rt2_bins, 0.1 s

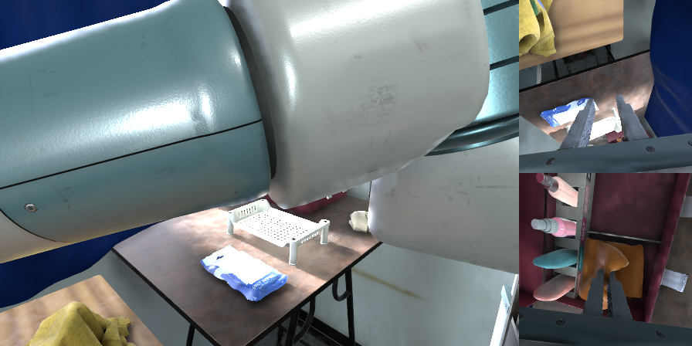R 509 -654 71, 25 -7 -97, -93 25 -26, 7. L 633 91 204, 6 -61 -79, 93 -25 26, 39. Base. Camera 70 454 461, 47 -84 -27, -87 -49 1

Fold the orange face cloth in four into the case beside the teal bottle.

0 126 129 128 128 128 128 246 128 128 128 128 128 128 177 128 128 128
